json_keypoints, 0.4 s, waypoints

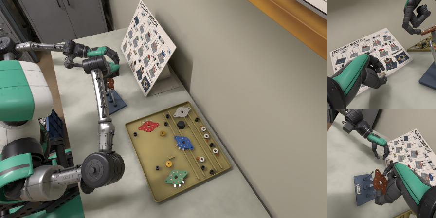R 500 63 144, -4 0 -100, 51 86 -2, 31, tips 15 15 110, 16 77 110, 6 45 63, -10 43 56, -22 42 51. L 570 224 78, 50 -43 -75, -75 22 -63, 20, tips 15 -30 124, 21 -64 125, 4 -65 125, -12 -65 122, -27 -67 109. Base. Camera 432 -577 806, 27 51 -82, 89 -45 2
{"right": {"points": [504.5, 63.0, 263.5, 487.0, 41.1, 144.1, 513.2, 85.3, 143.2], "thumb": [14.5, 15.0, 110.2], "index": [15.6, 77.3, 110.1], "middle": [6.1, 45.5, 62.5], "ring": [-9.8, 42.8, 56.3], "little": [-21.7, 41.9, 51.1]}, "left": {"points": [509.3, 276.0, 167.5, 554.8, 228.6, 65.2, 584.5, 220.0, 90.1], "thumb": [14.8, -29.5, 124.3], "index": [21.0, -63.8, 125.2], "middle": [4.1, -64.6, 124.9], "ring": [-12.4, -65.0, 121.7], "little": [-27.4, -67.1, 109.3]}, "base": [0.0, 0.0, 0.000]}

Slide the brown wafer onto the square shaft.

{"right": {"points": [504.1, 62.6, 257.4, 490.7, 47.7, 137.7, 508.8, 78.1, 137.1], "thumb": [15.5, 19.7, 108.8], "index": [15.9, 73.0, 108.8], "middle": [6.1, 44.5, 63.3], "ring": [-9.9, 42.9, 56.1], "little": [-21.4, 41.9, 51.0]}, "left": {"points": [508.6, 275.5, 168.4, 554.1, 228.1, 66.0, 584.0, 219.4, 91.1], "thumb": [15.1, -30.3, 123.6], "index": [21.0, -64.0, 125.3], "middle": [4.1, -63.2, 123.9], "ring": [-12.5, -65.2, 121.7]}, "base": [0.2, -0.1, 0.000]}
